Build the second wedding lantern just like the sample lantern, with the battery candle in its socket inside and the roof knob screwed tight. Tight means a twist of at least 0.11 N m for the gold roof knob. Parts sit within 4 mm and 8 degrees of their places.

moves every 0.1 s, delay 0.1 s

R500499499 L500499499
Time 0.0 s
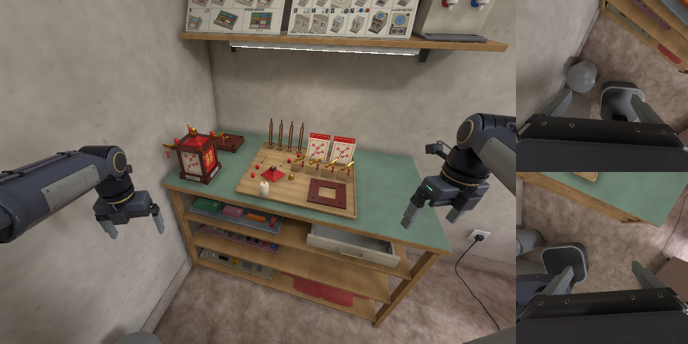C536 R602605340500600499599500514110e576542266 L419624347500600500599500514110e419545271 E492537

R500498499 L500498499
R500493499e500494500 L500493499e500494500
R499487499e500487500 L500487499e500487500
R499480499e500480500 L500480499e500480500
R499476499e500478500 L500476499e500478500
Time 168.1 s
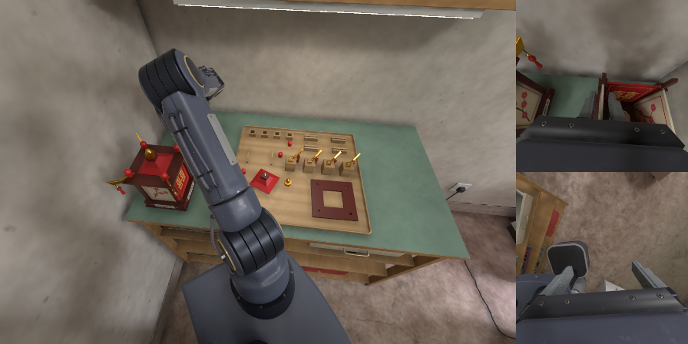C555 R637599176499600499547500412110e559536175 L421647415431572509513500599024e460562344 E562555

L509487498
L518474497
L523468498500503497500
L522471498499507493500
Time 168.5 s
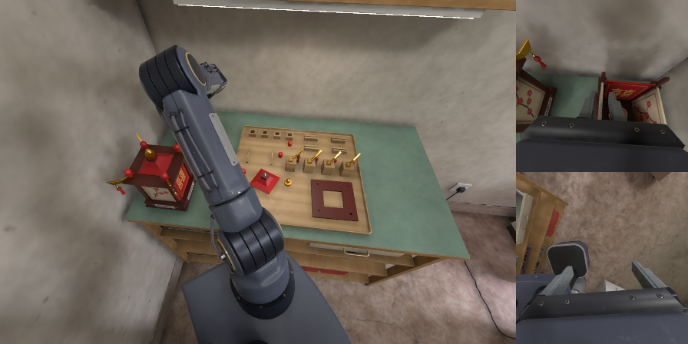C555 R637599176499600499547500412110e559536175 L425642415431572509513500599024e463559343 E562555

L519477499498511491500
L515483499497514490500
L513489500496516489500
L511492500495516490500
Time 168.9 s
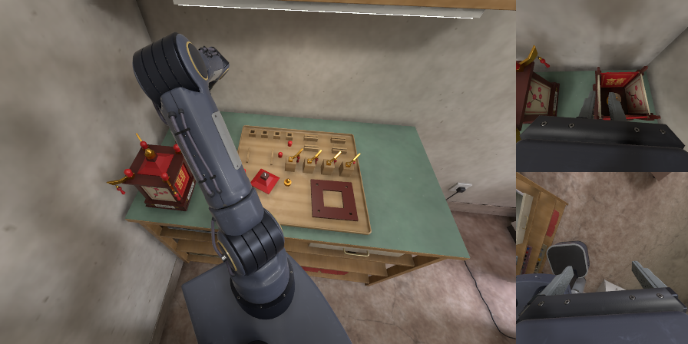C555 R637599176499600499547500412110e559536175 L432632415441579516527500596024e465551335 E562555

L511493500495517490500e496493487
L510494500496517491500e495494488
L507496499497515492500e498495491
L506498500497513493500e501496495
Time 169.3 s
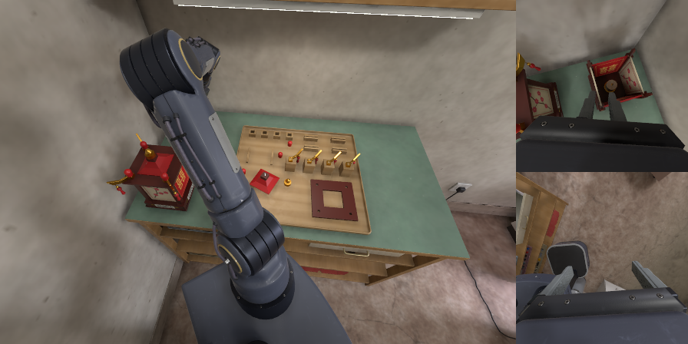C555 R637599176499600499547500412110e559536175 L437629415457588523549501587024e465548329 E562555

L503499500497509495500
L502499500498506497500
L500500499
hold
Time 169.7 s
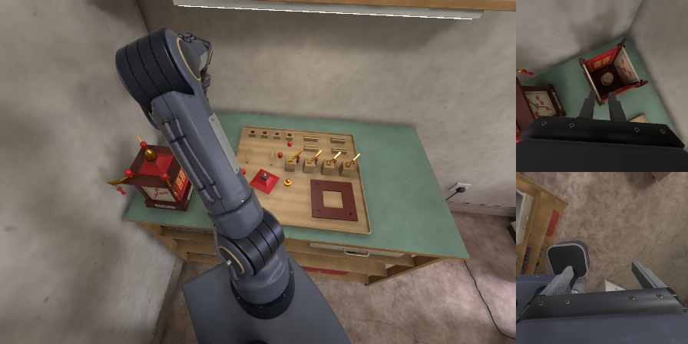C555 R637599176499600499547500412110e559536175 L439629415467591525561500580024e464547328 E562555

hold
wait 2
L512498494499503499500e510494496
L525497488498506498500e517489492
L538495482498508497500
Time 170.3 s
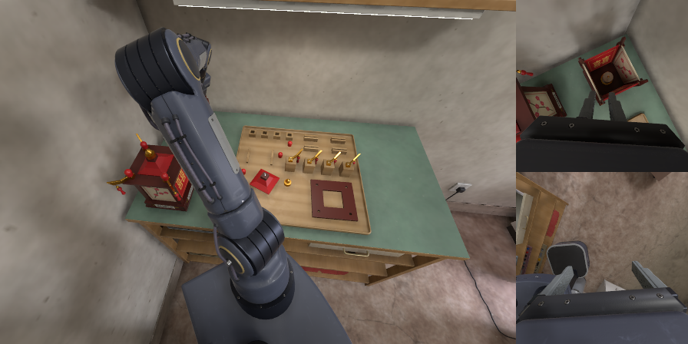C555 R637599176499600499547500412110e559536175 L440629414469592525562500578024e466547328 E562555

L544496479497510496500
L547498476496511496500
L546499476496511496534
L547500476496511497500
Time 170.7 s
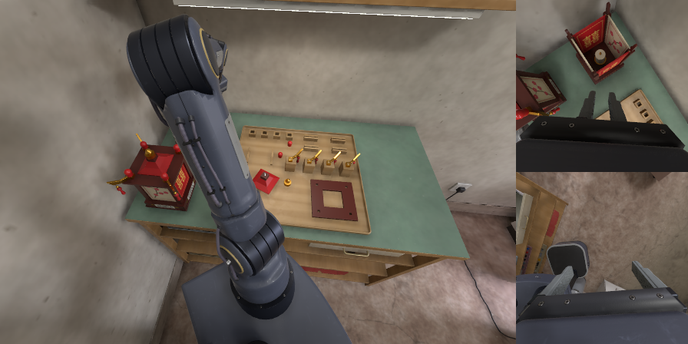C554 R637599176499600499547500412110e559536176 L457628407476594525572500569024e474540321 E562555

L547501477496511497500
L548503476496512497500
L546504475496512498500
L545505475495511498500
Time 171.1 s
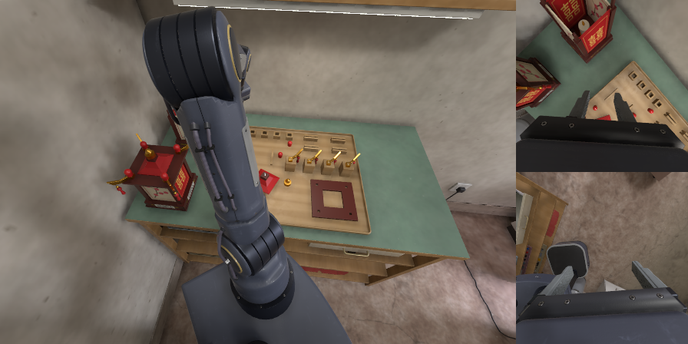C554 R637599176499600499547500412110e559536176 L477628397484596523582500557052e483536315 E562555

L546507474495511498500
L546509474496511498500
L546510474496512498500
L546511474496512498500
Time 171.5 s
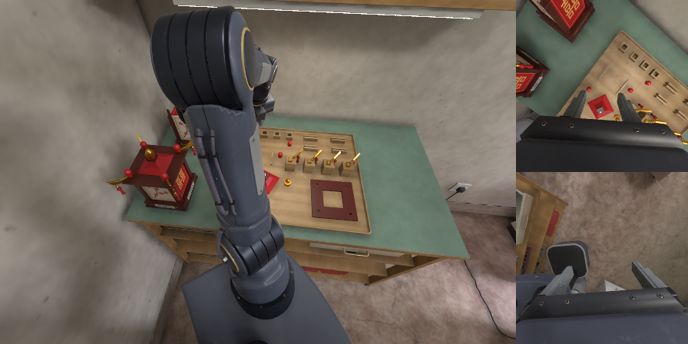C554 R637599176499600499547500412110e559536176 L496631387489597520590501543058e486534310 E562555

L544512476495511498500
L545512476495511498500
L545512476496511498500
L546513475496512498500
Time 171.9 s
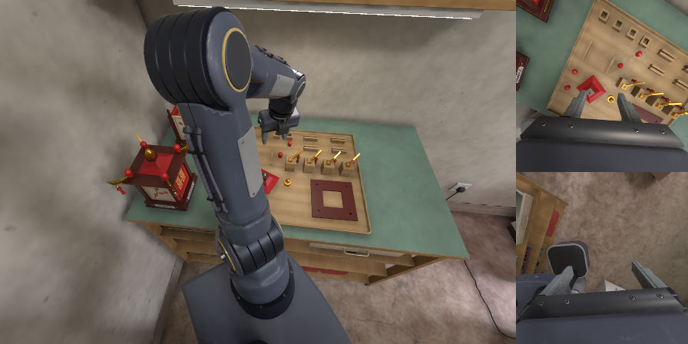C554 R637599176499600500547500412110e559536176 L515636377494599515596502528058e483535313 E562555

L545514476496512498500
L544514478496510498500
L544514478496509498500e496527548
L546515477496508499500e506530550
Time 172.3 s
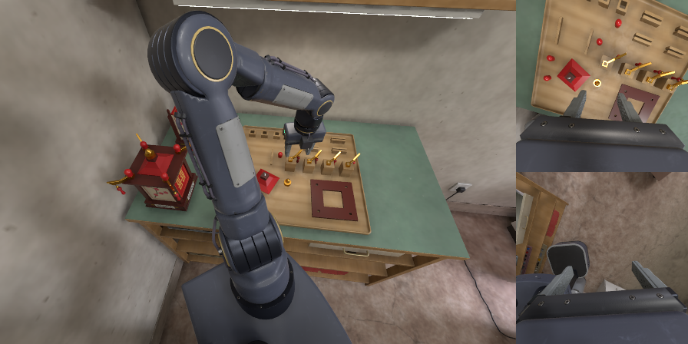C554 R637599176499600500547500412110e559536176 L533642367498599510599501512058e478542327 E562555

L547515477497506499500e518530547
L548517476498505499500e529529542
L548518476498505500500e536529537
L547520477497505500500e541530532
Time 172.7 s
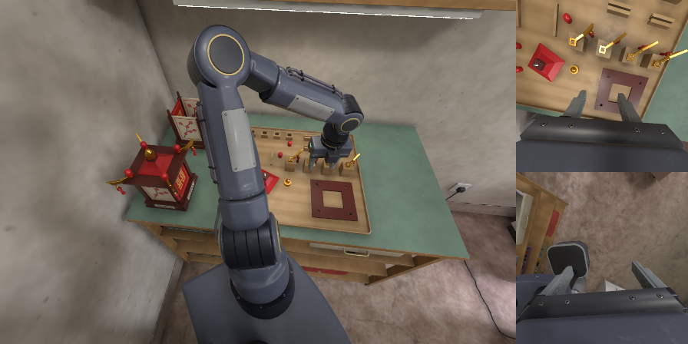C554 R637599176499600500547500412110e559536175 L553649358500600506600500502058e484554347 E562555

L545521479497505499500e542530527
L539523482497505499500
L535526485498505499500
L529527490498504500500
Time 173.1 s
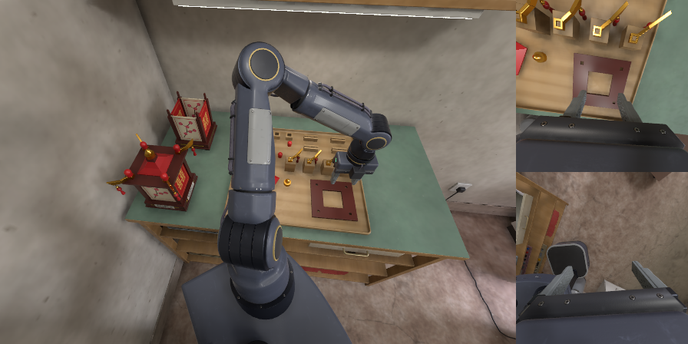C554 R637600176499600499547500412110e558536175 L571658350500600501600500495058e501567358 E562555

L521525495499503500500
L512520499
L506514499
L502507499e503508503
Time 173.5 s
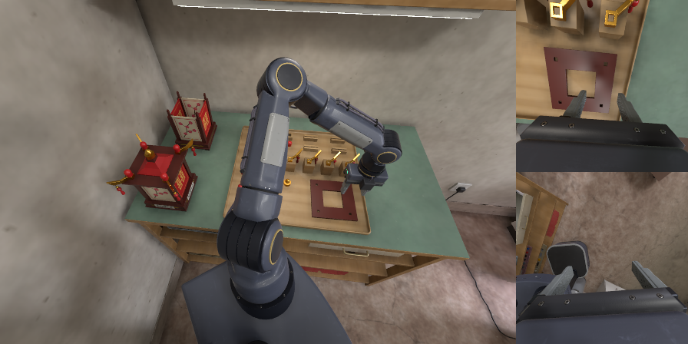C555 R636600176499600500547500412110e558536175 L581668347499600500600501491058e512575362 E562555

L500502500500500499500
hold
hold
hold
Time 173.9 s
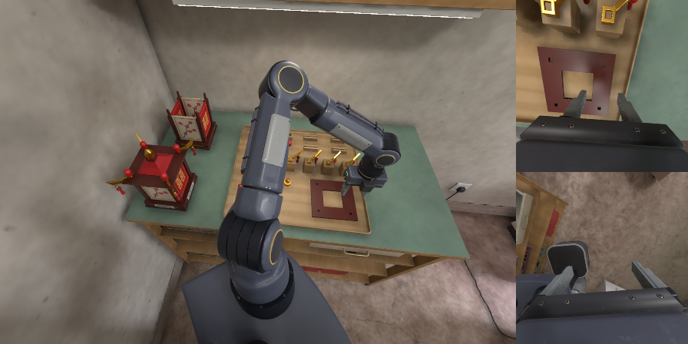C555 R636599176499600500547500412110e558536175 L582670347500600500600500491058e513577363 E562555

hold
hold
hold
L499499499
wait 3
L499507500
L499515500
L499520499
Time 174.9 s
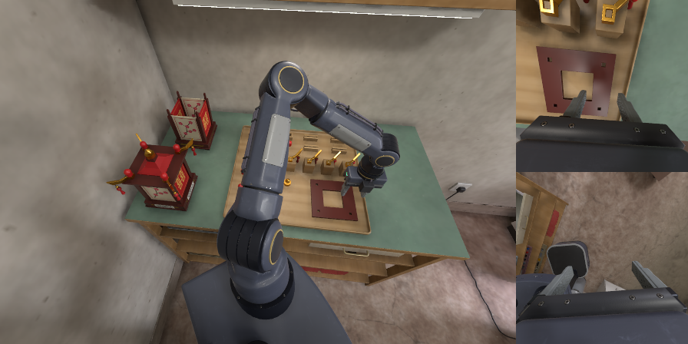C554 R636599176499600500547500412110e558536176 L582672347500600500600500491058e513577363 E562555

L499520499
L499519499
L498517499
L499510500e503509503
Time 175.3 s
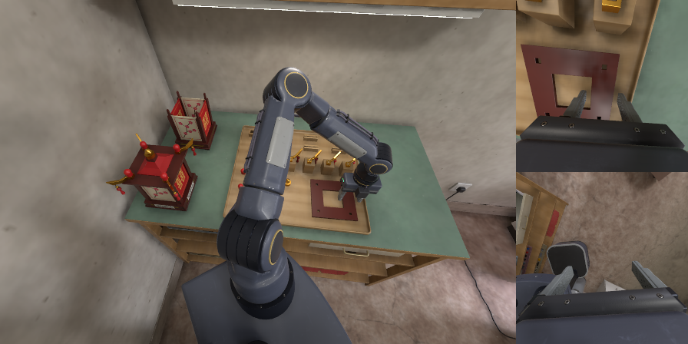C555 R636599176499600500547500412110e558536175 L581680347500600499600500491058e516582364 E562555

L499504500
hold
L499499500501501500460
L499499500501501500460
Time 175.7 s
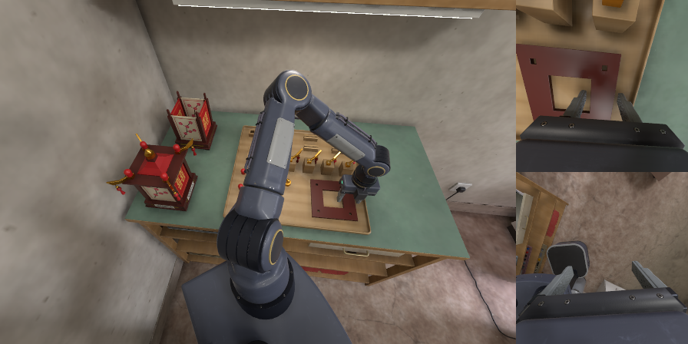C554 R636599176499600500547500412110e558536176 L581682347500600500600500491058e516584365 E562555

L499499500500500500460
hold
L499500500500500500460
L499500499500500500460
